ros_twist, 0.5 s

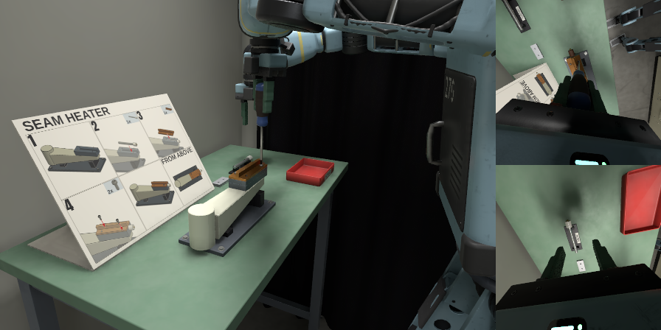R 578 -337 1009, -1 0 -100, -99 10 1, 52. L 464 -85 1106, 1 1 -100, -79 61 -1, 29. Base. Camera 206 681 1239, 34 -88 -33, -93 -36 1

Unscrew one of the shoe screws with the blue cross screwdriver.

right_twist: {linear: {x: 0.000, y: 0.000, z: 0.000}, angular: {x: 0.00, y: 0.00, z: 0.00}}
right_gripper: {position: 0.052}
left_twist: {linear: {x: -0.004, y: 0.006, z: 0.000}, angular: {x: -0.01, y: 0.01, z: 1.14}}
left_gripper: {position: 0.000}
cmd_vel: {linear: {x: 0.000, y: 0.000}, angular: {z: 0.000}}
